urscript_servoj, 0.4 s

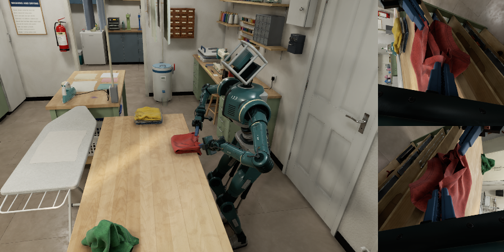R joints 36 69 -75 138 48 -19 -84, 314 -74 924, 32 81 -49, 22 44 87, 4. L joints 30 69 -68 138 53 -22 -90, 314 75 926, 32 -81 -49, -21 45 -87, 3. Torso joints 417. Base. Camera 675 1443 1790, -18 -87 -46, -98 19 2
servoj([0.6357, 1.2067, -1.3166, 2.4005, 0.8326, -0.3311, -1.4598]) # right
rq_move(246) # right
servoj([0.5240, 1.1969, -1.1807, 2.4067, 0.9173, -0.3779, -1.5661]) # left
rq_move(248) # left
set_torso([0.417])
set_base([0.000, 0.000, 0.0000])

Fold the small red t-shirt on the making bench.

servoj([0.5752, 1.1949, -1.3065, 2.4086, 0.7079, -0.3424, -1.4606]) # right
rq_move(255) # right
servoj([0.4867, 1.1976, -1.1888, 2.4130, 0.8304, -0.3760, -1.5883]) # left
rq_move(255) # left
